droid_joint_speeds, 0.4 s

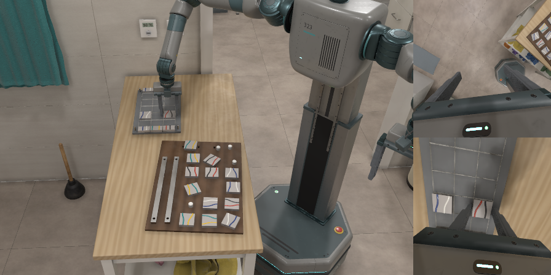R joints 46 87 -96 101 -106 42 -24, 331 -614 34, 0 0 -100, -72 70 0, 62. L joints 86 67 -61 100 93 -115 33, 539 487 477, 0 0 -100, 0 -100 0, 128. Torso joints 894. Base. Camera 1397 626 1262, -56 -52 -65, -68 73 0

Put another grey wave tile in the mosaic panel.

[0.09, 0.05, 0.11, 0.26, -0.09, 0.25, -0.14, 0.48, 0.00, 0.00, 0.00, 0.00, 0.00, 0.00, 0.00, 0.00, 0.000, 0.000, 0.000, 0.000]
